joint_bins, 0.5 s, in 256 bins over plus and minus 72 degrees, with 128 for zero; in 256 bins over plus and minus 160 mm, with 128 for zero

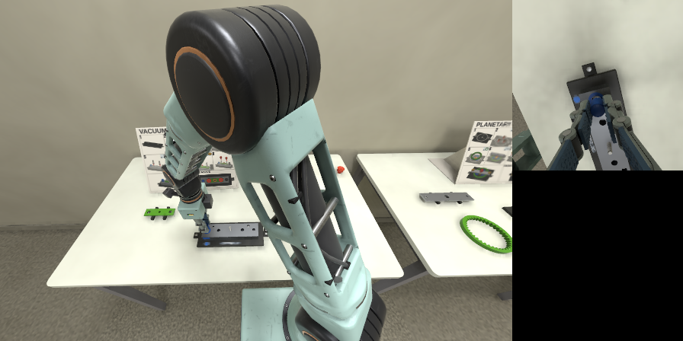R joints -48 25 -1 118 0 37 -42, 314 310 82, 1 -1 -100, 100 0 1, 19. Torso joints 396. Base. Camera 1 133 675, 70 -2 -71, -2 -100 0

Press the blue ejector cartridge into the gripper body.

128 128 128 128 128 128 128 0 128 128 128 128
